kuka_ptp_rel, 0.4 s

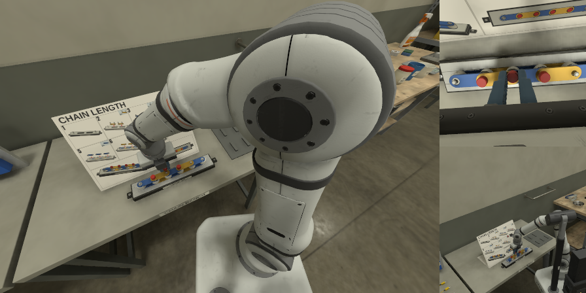R joints -53 7 123 -7 42 36, 328 329 940, 15 7 -99, 38 -93 -1, 16. Torso joints 406. Base. Camera 0 144 1434, 64 -5 -77, -8 -100 0

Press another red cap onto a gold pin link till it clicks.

PTP_REL {A1 -0.84, A2 -0.40, A3 1.01, A4 -0.57, A5 -0.07, A6 1.27}
GRIP(8.8)
